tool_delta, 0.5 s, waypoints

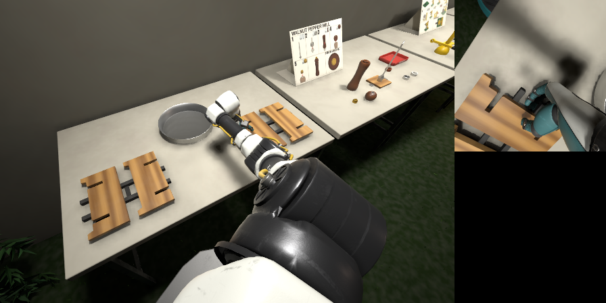R 98 660 655, 72 57 41, -49 82 -28, 26, tips 15 26 124, 24 67 125, 6 67 125, -10 40 66, -22 39 59. Base. Head -55 50. Camera 702, 0 77 64, 100 0 0

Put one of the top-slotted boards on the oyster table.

R500509509501500500499t500500500i500500500m500501500r500500500l500500500 B500500501
